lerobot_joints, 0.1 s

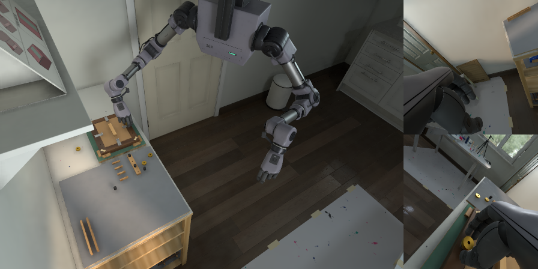R joints -10 41 90 79 -66 -75, 355 -418 64, 2 1 -100, 45 89 2, 29, tips 15 25 124, 22 69 125, 5 69 125, -11 40 65, -27 38 59. L joints -20 42 122 25 -59 24, 401 401 202, 1 -1 -100, -100 1 -1, 34, tips 15 -23 124, 23 -71 125, 5 -71 125, -11 -40 66, -27 -38 60. Torso joints 709. Base. Camera 1126 388 1142, -63 -26 -73, -46 88 8
{"right_j1.pos": -9.9, "right_j2.pos": 41.2, "right_j3.pos": 89.6, "right_j4.pos": 78.6, "right_j5.pos": -65.6, "right_j6.pos": -75.5, "right_grip.pos": 30, "right_thumb_x.pos": 14.8, "right_thumb_y.pos": 25.2, "right_thumb_z.pos": 124.1, "right_index_x.pos": 22.4, "right_index_y.pos": 68.8, "right_index_z.pos": 125.3, "right_middle_x.pos": 5.0, "right_middle_y.pos": 68.7, "right_middle_z.pos": 125.4, "right_ring_x.pos": -11.3, "right_ring_y.pos": 40.1, "right_ring_z.pos": 65.4, "right_little_x.pos": -27.1, "right_little_y.pos": 37.7, "right_little_z.pos": 59.1, "left_j1.pos": -20.4, "left_j2.pos": 42.1, "left_j3.pos": 122.1, "left_j4.pos": 25.0, "left_j5.pos": -59.4, "left_j6.pos": 24.1, "left_grip.pos": 35, "left_thumb_x.pos": 15.2, "left_thumb_y.pos": -22.6, "left_thumb_z.pos": 124.0, "left_index_x.pos": 22.7, "left_index_y.pos": -71.2, "left_index_z.pos": 125.2, "left_middle_x.pos": 5.0, "left_middle_y.pos": -71.3, "left_middle_z.pos": 125.1, "left_ring_x.pos": -11.3, "left_ring_y.pos": -40.4, "left_ring_z.pos": 65.5, "left_little_x.pos": -27.1, "left_little_y.pos": -37.9, "left_little_z.pos": 59.8, "t1.pos": 709.4, "forward.pos": 0.0, "left.pos": 0.0, "turn_left.pos": 0.0}

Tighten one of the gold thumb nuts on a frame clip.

{"right_j1.pos": 3.0, "right_j2.pos": 35.9, "right_j3.pos": 77.9, "right_j4.pos": 74.6, "right_j5.pos": -90.2, "right_j6.pos": -100.9, "right_grip.pos": 25, "right_thumb_x.pos": 14.8, "right_thumb_y.pos": 28.2, "right_thumb_z.pos": 124.1, "right_index_x.pos": 22.4, "right_index_y.pos": 65.8, "right_index_z.pos": 125.3, "right_middle_x.pos": 5.0, "right_middle_y.pos": 64.7, "right_middle_z.pos": 125.4, "right_ring_x.pos": -11.6, "right_ring_y.pos": 40.3, "right_ring_z.pos": 65.2, "right_little_x.pos": -27.2, "right_little_y.pos": 38.0, "right_little_z.pos": 59.1, "left_j1.pos": -20.5, "left_j2.pos": 42.2, "left_j3.pos": 122.1, "left_j4.pos": 25.1, "left_j5.pos": -59.3, "left_j6.pos": 24.2, "left_grip.pos": 35, "left_thumb_x.pos": 15.1, "left_thumb_y.pos": -22.7, "left_thumb_z.pos": 124.0, "left_index_x.pos": 22.7, "left_index_y.pos": -71.3, "left_index_z.pos": 125.3, "left_middle_x.pos": 5.0, "left_middle_y.pos": -71.1, "left_middle_z.pos": 124.3, "left_ring_x.pos": -11.4, "left_ring_y.pos": -40.4, "left_ring_z.pos": 65.6, "left_little_x.pos": -27.2, "left_little_y.pos": -38.1, "left_little_z.pos": 59.3, "t1.pos": 709.4, "forward.pos": 0.0, "left.pos": 0.1, "turn_left.pos": 0.0}
